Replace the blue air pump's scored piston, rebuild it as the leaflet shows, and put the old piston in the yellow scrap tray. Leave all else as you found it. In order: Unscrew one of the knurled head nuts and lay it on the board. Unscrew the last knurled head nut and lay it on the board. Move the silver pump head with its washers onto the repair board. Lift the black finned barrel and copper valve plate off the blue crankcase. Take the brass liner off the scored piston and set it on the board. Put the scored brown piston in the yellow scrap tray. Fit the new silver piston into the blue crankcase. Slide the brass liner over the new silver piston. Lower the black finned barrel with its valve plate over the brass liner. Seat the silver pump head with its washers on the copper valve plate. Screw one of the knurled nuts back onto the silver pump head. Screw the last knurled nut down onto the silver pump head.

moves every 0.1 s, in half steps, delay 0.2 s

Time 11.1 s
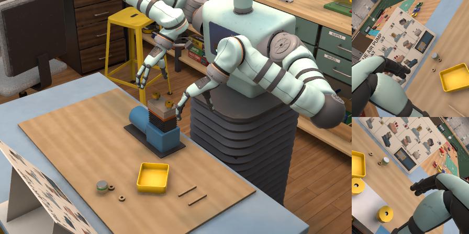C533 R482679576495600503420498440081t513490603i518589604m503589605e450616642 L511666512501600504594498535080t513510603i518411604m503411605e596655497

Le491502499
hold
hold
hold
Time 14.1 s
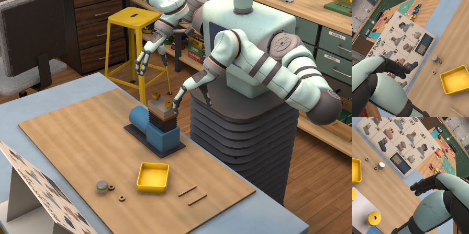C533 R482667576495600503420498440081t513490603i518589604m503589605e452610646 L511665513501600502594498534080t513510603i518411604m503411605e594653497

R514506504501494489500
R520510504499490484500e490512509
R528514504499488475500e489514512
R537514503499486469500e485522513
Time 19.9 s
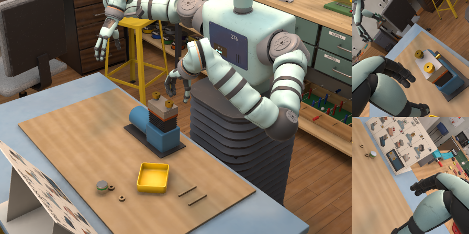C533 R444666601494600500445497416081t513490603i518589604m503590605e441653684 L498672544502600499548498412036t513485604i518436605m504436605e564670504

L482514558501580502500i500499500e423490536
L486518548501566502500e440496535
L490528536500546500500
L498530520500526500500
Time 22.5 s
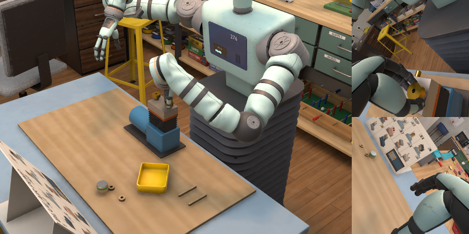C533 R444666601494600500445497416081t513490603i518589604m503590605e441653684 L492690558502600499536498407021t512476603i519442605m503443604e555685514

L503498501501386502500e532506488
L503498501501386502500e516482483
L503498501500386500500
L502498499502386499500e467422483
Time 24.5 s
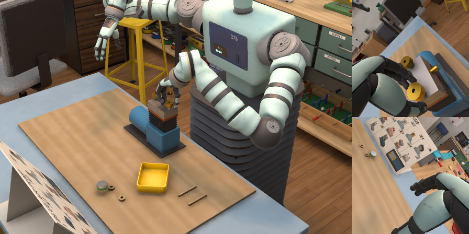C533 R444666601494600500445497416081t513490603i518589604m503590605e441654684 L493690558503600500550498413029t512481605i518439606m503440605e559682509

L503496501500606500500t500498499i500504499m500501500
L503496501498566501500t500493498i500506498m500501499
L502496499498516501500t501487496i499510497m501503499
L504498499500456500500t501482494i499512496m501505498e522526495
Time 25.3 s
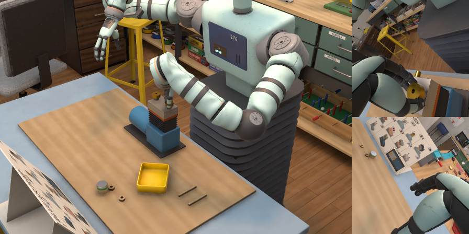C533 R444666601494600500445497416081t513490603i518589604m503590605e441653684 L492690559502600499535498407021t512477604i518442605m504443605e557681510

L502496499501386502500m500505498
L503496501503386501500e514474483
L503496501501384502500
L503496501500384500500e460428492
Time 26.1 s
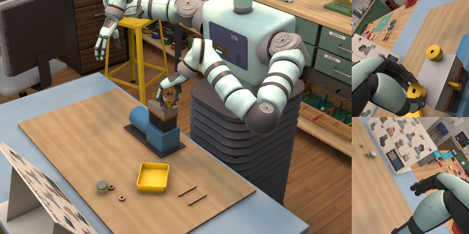C533 R444666601494600500445497416081t513490603i518589604m503590605e441654684 L494689558500600503585498552020t511477604i519443606m503445604e552657506

L502496499500488500500t501500500i500499500m500499500
L502498499502548499500t501500500i500497500m500497500e533584479
L504498499501592497500t501500500i500497500m500497500
L505498496500610500500t500501500i500497500m500497500e577650484
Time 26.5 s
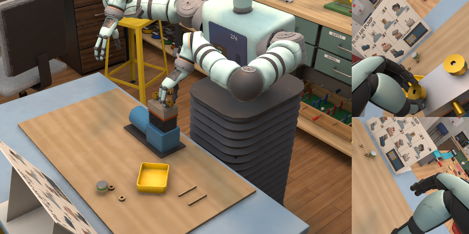C533 R444666601494600500445497416081t513490603i518589604m503590605e441654684 L494689558499600502573499569023t511479605i519443606m503444604e549652508

L504498499501614502500t500505499i500494500m500494500
L503500501501614502500t500505500i500496500m500496501
L501498502501616502500m500497501e528568514
L500498500501614502500i499500500
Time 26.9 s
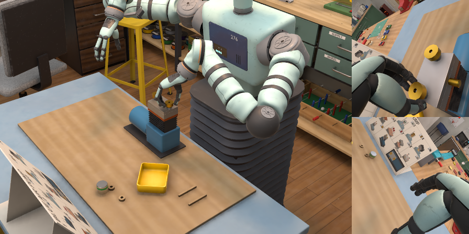C533 R444666600494600500445497416081t513490603i518589604m503590605e441653684 L494689557503600501600497493030t512482604i519438606m503439604e563677506

L500498500503614501500m500499500e477520520
L500496500502614499500
L503496501500614500500t500496500i500503500m500503500e443480518
L503496501501614502500t500494500i500506500m500505500
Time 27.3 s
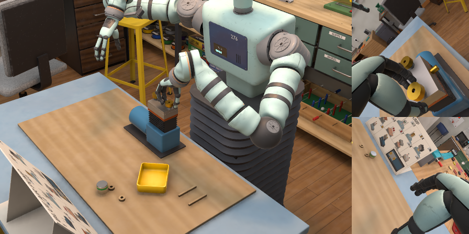C533 R444666601494600500445497416081t513490603i518589604m503590605e441653684 L493689558503600500558498418035t512485605i518437606m503437605e559681510

L501498502501606502500
L501496502498566501500t500495500i500506500m500505500
Lt500495500i500501500m500505500
Lt501496499i500504499m500501500
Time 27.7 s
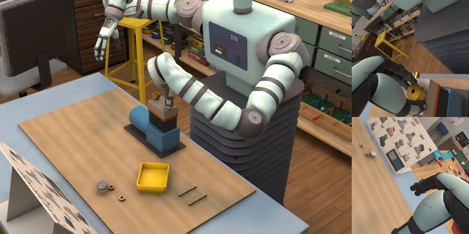C533 R444666601494600500445497416081t513490603i518589604m503590605e441653684 L492689559501600499482500402026t512480605i518441606m503441605e548674513

Lt501492498i499507498m500501499
L504498499500500500500t501490497i499509498
Lt501490497m500503499
L504498499500474500500t501489497i500510498m501504499e512518498
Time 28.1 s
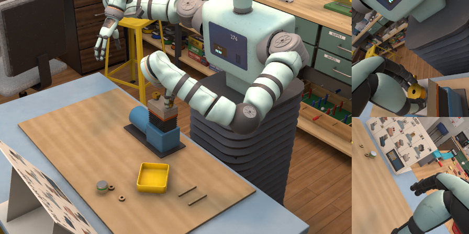C533 R444666601494600500445497416081t513490603i518589604m503590605e441653684 L493689559501600499478499402022t513477604i518442606m503443605e547674513

L504498499500426500500
L504498499500396500500e558544486
L504498499500386500500t502488497i499510497m500504499
L502498499500384500500t502487497e553520483
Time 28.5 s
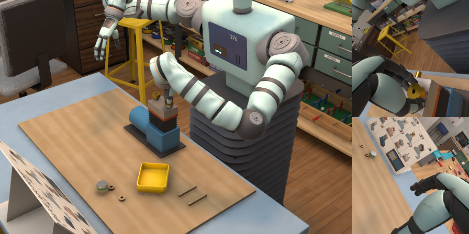C533 R444666601494600500445497416081t513490603i518589604m503590605e441653684 L493689559502600499535498406021t512477604i519443606m504443605e555680511

L502498499501384502500i499511497e541506483
L501498497501384502500i499510497e524486484
L502498499500386500500t502487496
L502498499500384500500e475438487
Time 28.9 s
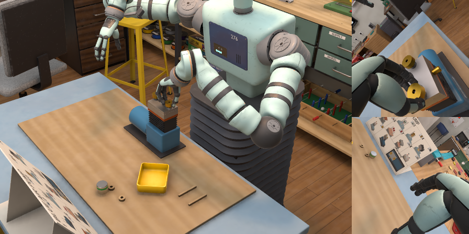C533 R444666601494600500445497416081t513490603i518589604m503590605e441654684 L493689558503600501595498468021t512477604i519443606m503444605e564680507

L502498499501386502500
L502496499501386502500
L503498501502384499500
L502496499501410502500t501493499i499505499m500502500
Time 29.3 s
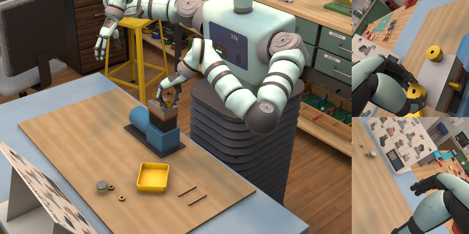C533 R444666601494600500445497416081t513490603i518589604m503590605e441654684 L494689558501600502590498543021t513477604i519443605m503444605e554660506

Lt501500500i500500501m500499500
L502496499502518499500t501500500i500498500e513540490
L504498499502572499500t501501500i500498500m500498500
L504500499500604500500t500501500i500497500m500497500
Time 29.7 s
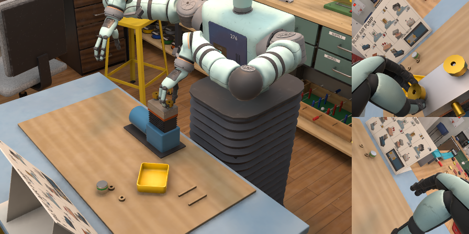C533 R444666601494600500445497416081t513490603i518589604m503590605e441653684 L494689558500600503578498563024t513480604i518442606m503443605e547648509

L503498497501612502500t499502500i500497500m500497500e575640491
L504498499501614502500t500504500i500495500m500495500
L503498501501614502500t500504500i500497500m500496500e542582512
L500498500501614502500
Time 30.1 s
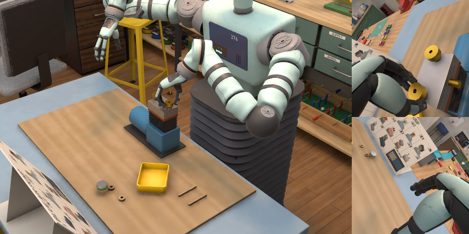C533 R444666601494600500445497416081t513490603i518589604m503590605e441654684 L494689557503600501600497493029t512481604i518439606m503440605e562675506

L500498500501614502500e489532518
L500498500501612502500t500494500i499507500m500505500
L502498499501612502500t500494500m500505500e453490517
L503496501500614500500t500494500i499507499m500505500
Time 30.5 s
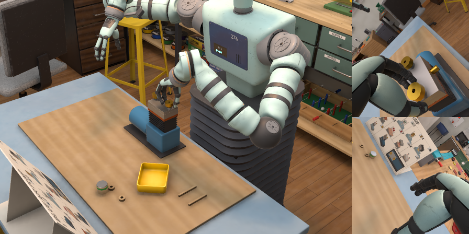C533 R444666601494600500445497416081t513490603i518589604m503590605e441654684 L493689558502600499559498419033t513483604i518438606m503438605e560682509

L501496502500614500500t500495500i500502499m500505500e433458521
L503496501500588500500t500498500i500505499m500501500
L503496501500542500500t501493498i500508498m500501499
L504498499498486501500t501488496i500511497m500502498
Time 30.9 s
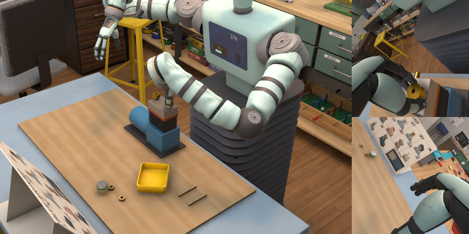C533 R444666601494600500445497416081t513490603i518589604m503590605e441653684 L492689559501600499483499401023t513478605i518441605m503443605e548675513

L506498498498428501500t500489497i500509498e538534488
L504498499500394500500t500492498i499508499m500501500
L504496499502384499500t502491498i499508498m500502500e560536483
L504496499500384500500t502489497i499509497
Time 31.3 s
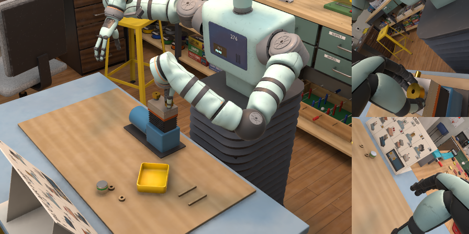C533 R444666601494600500445497416081t513490603i518589604m503590605e441654684 L493689559502600498524498403022t512477604i518443605m503443604e555680511

L502498499501384502500i499510497m501503499e543502483
L502498499501384502500e527488485
L502496499501384502500
L502496499501384502500m500503499e475438487
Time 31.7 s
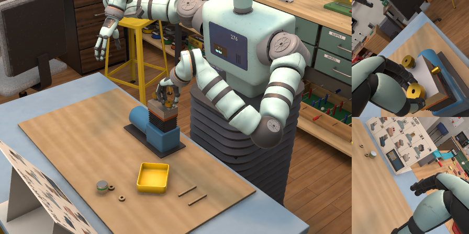C533 R444666601494600500445497416081t513490603i518589604m503590605e441654684 L493689558503600500591498458021t513477604i518443605m504443605e564680507

L502498499503386501500
L502496499503386501500
L502496499500386500500
L501496497500412500500t501494499i500505499m500501500
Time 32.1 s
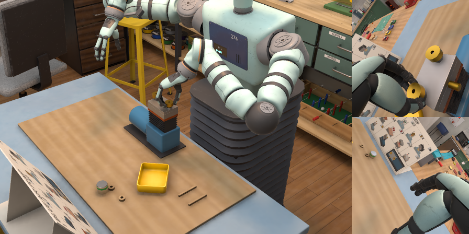C533 R444666601494600500445497416081t513490603i518589604m503590605e441654684 L494689558501600503590498543021t513477604i518443605m503444604e554660506

L501496497499458503500t500499500i500499500m500499500
L504496499500518500500t500499500i500498500m500498500e512538490
L504498499502574499500t501500500i500497500m500497500
L504500499502604499500t500501500i500497500m500497500
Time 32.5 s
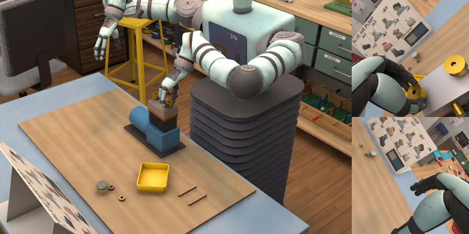C533 R444666601494600500445497416081t513490603i518589604m503590605e441654684 L494689558500600502578498563024t513479605i518442605m503443604e547648509

L503498497501612502500t500502499i500497500m500497500
L504498499501614502500t500504499i500497500m500497500e564612505
L503498501501614502500t500504500
L500498500503614503500m500498500e515556516
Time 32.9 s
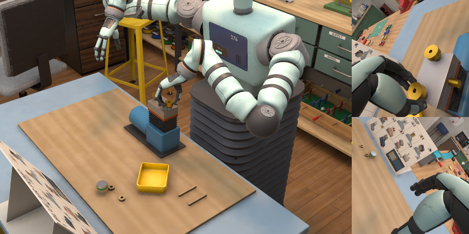C533 R444665601494600500445497416081t513490603i518589604m503590605e441653684 L494689557503600501598497482030t513482604i518438605m503439604e561675506

L500498500503614501500i500499500e489536518
L500498500501612502500t500495500i500505500m500504501
L500496500501612502500t500495500m500504501e453490519
L503496501500612500500t500495500
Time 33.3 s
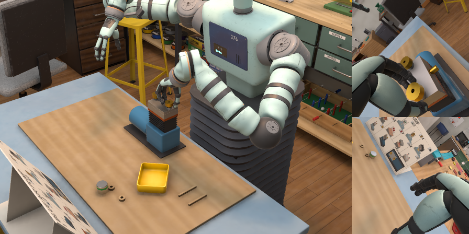C533 R444666601494600500445497416081t513490603i518589604m503590605e441654684 L493689558502600499559498419032t513483604i518438605m503438605e560682509

L503496501500614500500t500496500i499500500m500505500
L502496499500588500500t500496500i500499500m500501500e447462517
L502496499500542500500t500501500i500502500
L503496501500486500500t500496499i500506499m500502499
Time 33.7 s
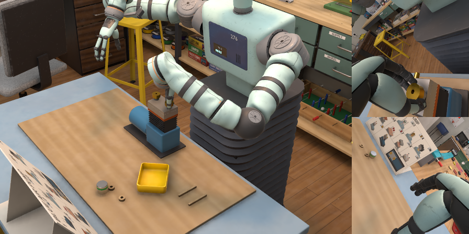C533 R444666601494600500445497416081t513490603i518589604m503590605e441653684 L492689559501600499480499402024t513478605i518440606m503442606e548675513

L504496501500428500500t500491497i500509498m500504498
L506498498500394500500t501489497e560542483
L504496499500386500500t502488497i499508498m500503499
L502496499500384500500m500504499e553520483
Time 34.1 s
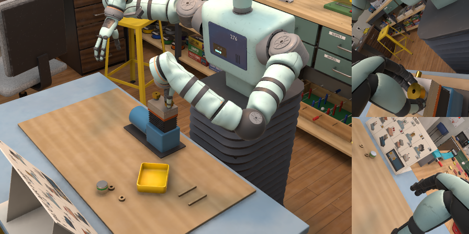C533 R444666601494600500445497416081t513490603i518589604m503590605e441653684 L492689559502600499525498403022t512477604i518442605m503443605e555680511

L502496499501384502500
L502496499501384502500e526486482
L502496499501386502500
L502496499501386502500e476440489
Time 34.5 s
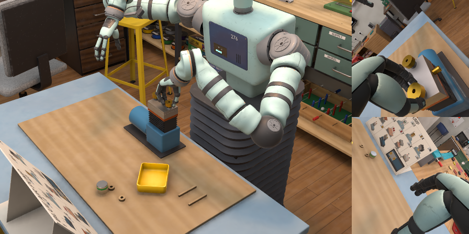C533 R444666601494600500445497416081t513490603i518589604m503590605e441654684 L493689558503600500591498458021t513477604i518442605m503444605e564679507

L503496501501384502500
L501496502503384501500
L501496502503386501500
L502496499500412500500
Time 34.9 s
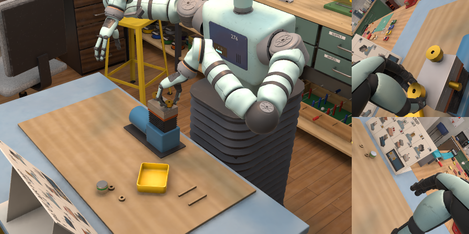C533 R444666601494600500445497416081t513490603i518589604m503590605e441654684 L494689558500600503585498553021t513478604i518443605m503445605e554660506

L501496497500456500500
hold
hold
L504496499502502499500t501490498i500505499m501501500
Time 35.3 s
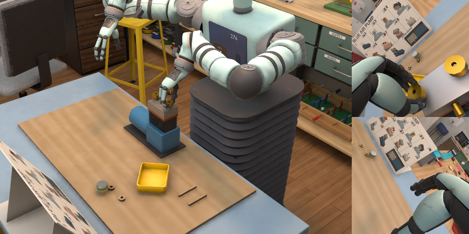C533 R444666601494600500445497416081t513490603i518589604m503590605e441654684 L495689558499600502566499575021t513478604i517443605m503445605e545643510

L502496499500512500500t500496499i500502500m501500500e506528494
L503498501502552499500t499500500i500499500m500499500
L503498501502592499500t499501500i500498500m499498500
L504500499500610500500t499502500i500498500m499498500e576648483
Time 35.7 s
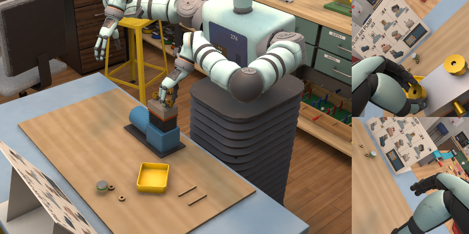C533 R444666601494600500445497416081t513490603i518589604m503590605e441654684 L494689558500600502578498562023t513479604i518443605m504444605e549651508

L506500498500614500500t499502500i500498500m500497500
L504498499501614502500t500504500i500496500m500494500e553598509
L500498500503614501500i500496500
L500498500503614501500e503546518
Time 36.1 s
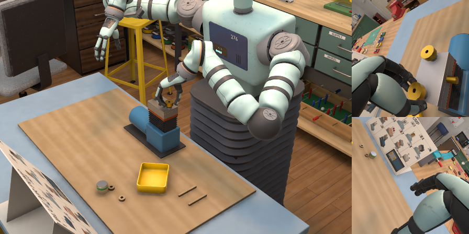C533 R444666601494600500445497416081t513490603i518589604m503590605e441653684 L494689557503600500598497483029t513482605i518439606m503441605e562677506

L500498500503614501500t500496500i500504500m501503500
L500498500503612501500t500494500e460502519
L501496502503612501500i500506500m501504500
L503496501500614500500t500495500i500501500m500504500e439468519
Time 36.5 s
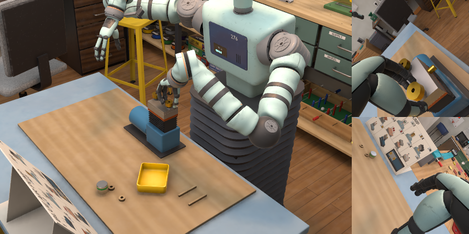C533 R444666601494600500445497416081t513490603i518589604m503590605e441653684 L493689558502600499540498408027t513480605i518440606m504441605e559682510

L503496501500606500500m500504500
L503496501500566500500i500504499m500501500
L503498501500516500500t500493498i500507498m500501499
L504498501500456500500t500488497i500509498m500501499
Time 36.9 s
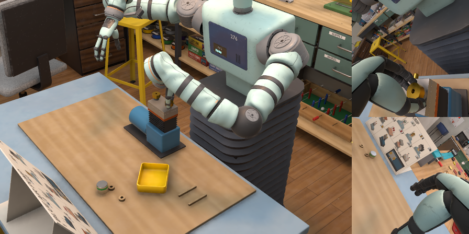C533 R444666601494600500445497416081t513490603i518589604m503590605e441653684 L492689559501600499480499402024t513478605i518441606m504443605e548674513

L506496498500408500500t500490497i500506499e552542486
L504496499500388500500t501489497i499507499m500502500
L503496501500384500500t503489497i499508498m500503499e557528482
L503496501501384502500t503488497i499510498m500504499
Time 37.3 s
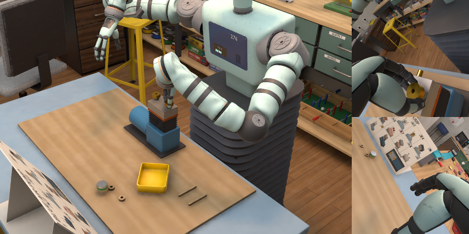C533 R444666601494600500445497416081t513490603i518589604m503590605e441653684 L493689558503600499535498406022t511477604i518442605m503442605e557680510

L502498499501384502500e534494483
L502498499501384502500
L503496501501386502500t502487496e488452487
L503498501502386499500
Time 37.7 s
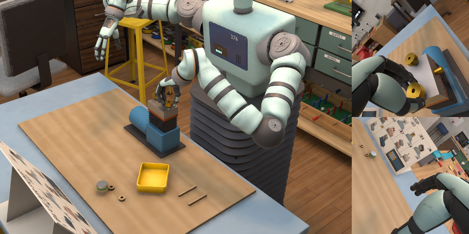C533 R444666601494600500445497416081t513490603i518589604m503590605e441654684 L493689558502600501595498469021t513477604i518442606m503444605e564678506

L500498500502386499500
L501496502503386501500
L503496501501392502500t502490497i499507498m500502499
L501496497500434500500t501496500i500502500m500501500e454412527
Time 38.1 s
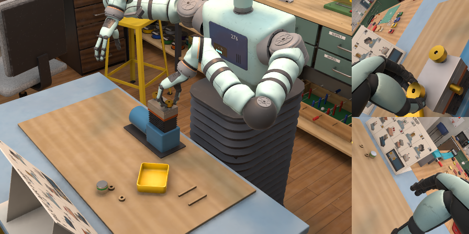C533 R444666601494600500445497416081t513490603i518589604m503590605e441654684 L495689558500600503579498561021t512477604i518443606m503444605e552656506

L501496497500488500500t501500500i500499500m500499500
L504498499502546499500t501500500i500497500m500498500
L504498499501592497500t501500499i500497500m500497500e564642472
L504498499500610500500t500501500i500497500m500497500
